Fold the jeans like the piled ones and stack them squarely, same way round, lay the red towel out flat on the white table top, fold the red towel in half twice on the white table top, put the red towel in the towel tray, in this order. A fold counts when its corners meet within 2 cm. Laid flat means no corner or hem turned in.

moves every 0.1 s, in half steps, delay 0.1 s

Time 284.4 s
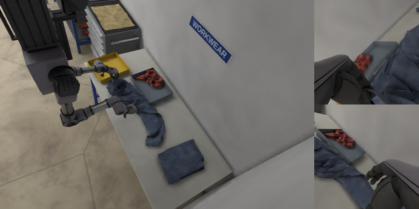C555 R501829452504600504572494569083t515498624i525596626m505596625r485595622l462595607e406787408 L460856560516599504404517478000t512459623i521451625m505449627r489453622l472452609e368788507

L500456540500506500500
L500458537500506500500
L500458537500506500500
L500458537500508500500
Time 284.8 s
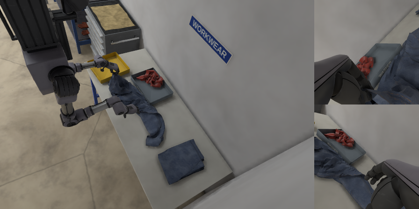C555 R501829452504600504572494569083t515498624i525596626m505596625r485595622l462595607e406787407 L460848568517599504403517482000t512459623i521451625m505449627r489453622l472452609e367788513

L500460537500508500500
L500460537500506500500
L500460537498506499500
L498462536498508499500
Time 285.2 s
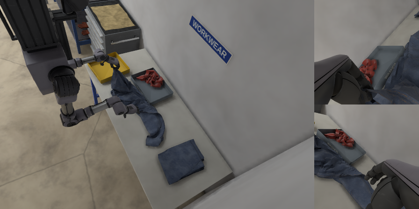C555 R501829452504600504572494569083t515498624i525596626m505596625r485595622l462595607e406787407 L460839575517599503402517487000t512459623i521451625m505449627r489453622l472452609e365786522

L495474546500510500500
L491488550500512500500
L485494553500512500500
L485494553500512500500
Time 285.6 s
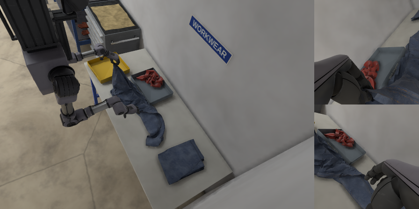C555 R501829452504600504572494569083t515498624i525596626m505596625r485595622l462595607e406787407 L458835586518598501402518495000t512459623i521451625m505449627r489453622l472452609e364782535

L485494553500512500500
L487492555500512500500
L485492553502512501500
L485494553502512501500
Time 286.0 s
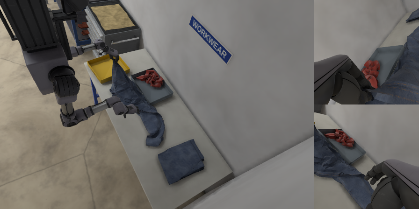C555 R501829451504600504572494569083t515498624i525596626m505596625r485595622l462595607e406787407 L456834596517598499402517503000t512459623i521451625m505449627r489453622l472452609e365778543

L485494553500512500500
L487492552500512500500
L491494532
hold
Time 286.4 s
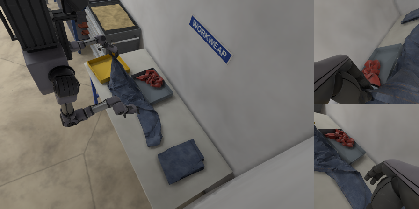C555 R501829452504600504572494569083t515498624i525596626m505596625r485595622l462595607e406787408 L453833606517598498402517511000t512459623i521451625m505449627r489453622l472452609e369772553

L500498500
hold
hold
hold
